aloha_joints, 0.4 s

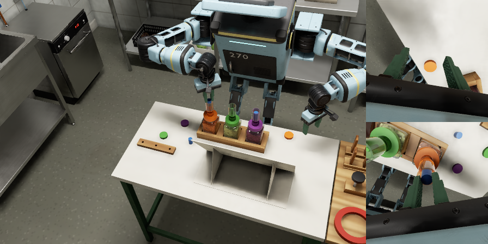R joints 119 34 -87 118 99 -93 48, 400 -110 242, 0 0 -100, 60 -80 0, 19. L joints 111 81 -101 132 -98 82 -74, 343 353 123, 0 0 -100, 80 -60 0, 62. Torso joints 449. Base. Camera 1487 336 1410, -59 -32 -74, -37 92 -11
[1.942, 1.406, -1.762, 2.310, -1.705, 1.424, -1.296, 0.57, 2.084, 0.589, -1.519, 2.053, 1.732, -1.630, 0.835, 0.17, 0.449, 0.000, 0.000, 0.000]

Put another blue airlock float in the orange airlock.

[1.941, 1.406, -1.763, 2.310, -1.705, 1.424, -1.296, 0.57, 2.085, 0.588, -1.519, 2.054, 1.733, -1.630, 0.836, 0.27, 0.449, 0.000, 0.000, 0.000]
